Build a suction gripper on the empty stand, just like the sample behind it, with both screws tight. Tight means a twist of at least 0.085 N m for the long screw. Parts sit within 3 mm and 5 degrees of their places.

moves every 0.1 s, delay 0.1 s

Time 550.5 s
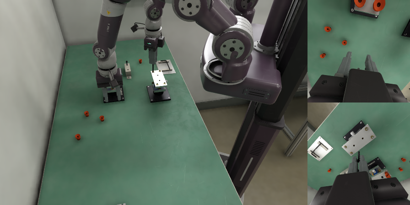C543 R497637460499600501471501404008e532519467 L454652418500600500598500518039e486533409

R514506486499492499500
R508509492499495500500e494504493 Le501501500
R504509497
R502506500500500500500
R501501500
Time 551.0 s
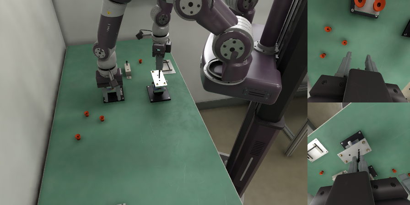C543 R503640453500600500483500401008e532520462 L454652418500600500598500518039e486533409

R501499500
hold
hold
R501501500
R502503500
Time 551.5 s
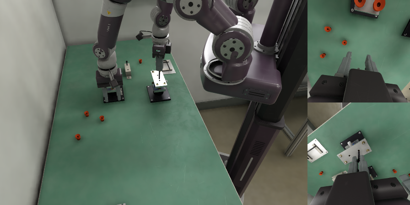C543 R503641453500600500483500401008e532520462 L454652418500600500598500518039e486533409

R502503500
R502503500
hold
hold
hold
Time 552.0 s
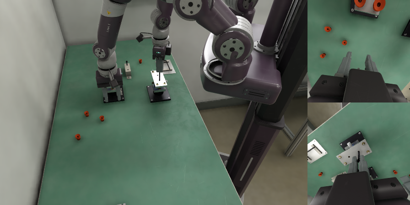C543 R503642453500600500483500401008e531522462 L454652418500600500598500518039e486533409

hold
R502499501
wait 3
R501500501
R501501501
R501502500
R501502500
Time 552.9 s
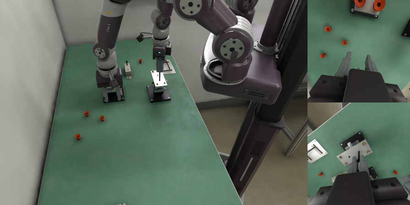C543 R503643454500600500483500401008e531522462 L454652418500600500598500518039e486533409

R501501500
R501501500
R501501500
hold
hold
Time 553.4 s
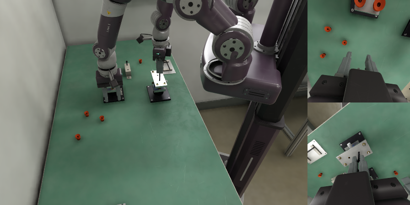C543 R503644453500600500483500401008e530523461 L454652418500600500598500518039e486533409

R501500500
R501501500
R501501500
R501502500
R501503500
R502503500
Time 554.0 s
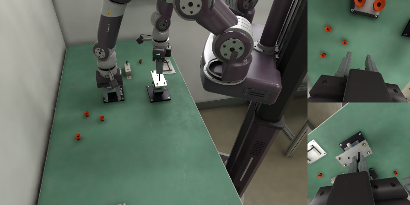C543 R503645453500600500483500401008e530523461 L454652418500600500598500518039e486533409

hold
hold
R501499500
hold
hold
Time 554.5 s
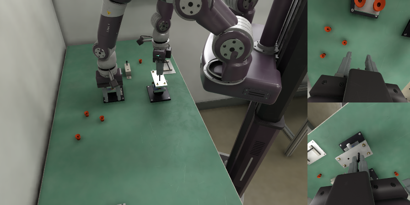C543 R503646453500600500483500401008e529524461 L454652418500600500598500518039e486533409

R501501501
R501503501
R501505500
R500506500
R501508501
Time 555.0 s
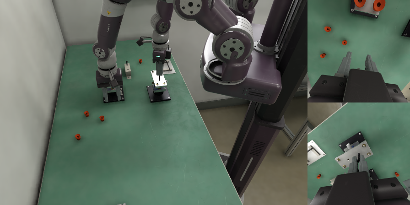C543 R503647453500600500483500401008e528525461 L454652418500600500598500518039e486533409

R501509501
R501509501
R501508501
R501507500
R501505500
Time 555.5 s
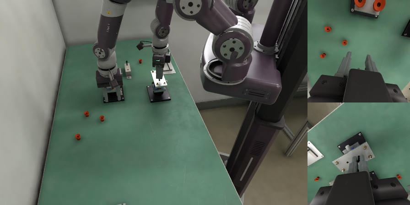C543 R503652453500600500483500401008e526529460 L454652418500600500598500518039e486533409

R502504500
R502503500
hold
hold
hold
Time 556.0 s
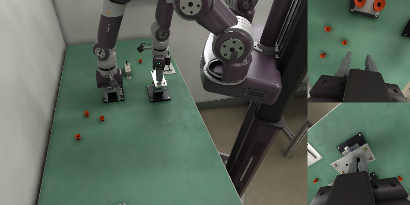C543 R503655453500600500483500401008e525531460 L454652418500600500598500518039e486533409

R501500501
hold
R501501501
hold
R501501500
R501501500
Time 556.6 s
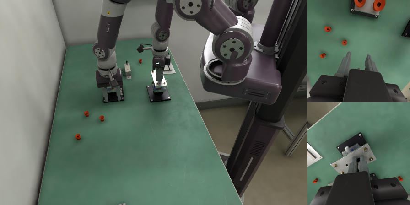C543 R503655453500600500483500401008e524531460 L454652418500600500598500518039e486533409

R502502500
hold
hold
R501501500500511500504
R502501500500522500500
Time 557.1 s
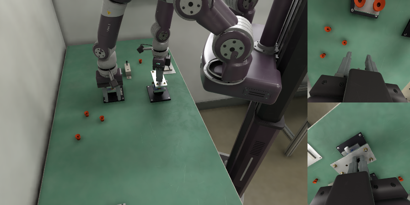C543 R503655453500600500481500402008e524532460 L454652418500600500598500518039e486533409

R502501500500532500500
R501501500500539500500
R501501500500546500500
R501501500500550500500
R501501500500552500500
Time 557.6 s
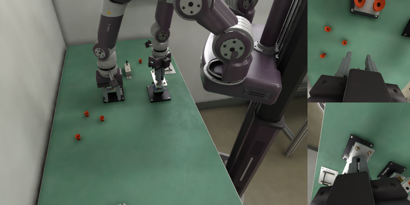C543 R503656453500600500423500436008e524532460 L454652418500600500598500518039e486533409

R501501500500552500500
R502501500500552500500
R502501500500552500500
R502501500500553500500
R502501500500552500500
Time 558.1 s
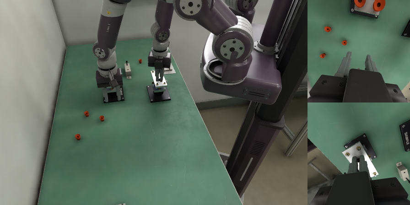C543 R503656453500600500403500526008e524532460 L454652418500600500598500518039e486533409

R502501501500552500500
R502501501500552500500
R502501500500553500500
R502501500500553500500
R502501500500552500500
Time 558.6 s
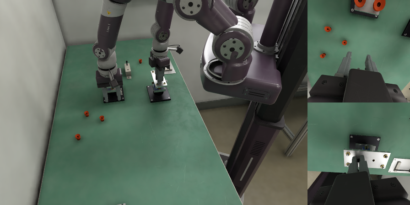C543 R503656453500600500466500594008e524532460 L454652418500600500598500518039e486533409

R502501500499552500500
R502501500499552500500
R502501500500552500500
R502501500500553500500
R502501500500552500500
